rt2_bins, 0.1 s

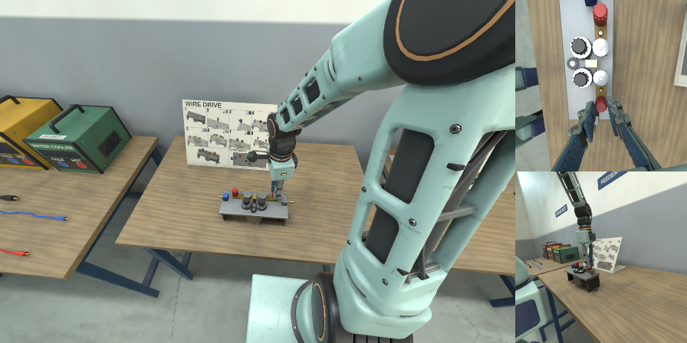R 379 116 138, 0 0 -100, 96 27 -1, 22. Base. Camera -3 142 692, 64 6 -76, 10 -100 0

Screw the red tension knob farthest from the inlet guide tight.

0 128 128 128 128 128 85 225 128 128 128
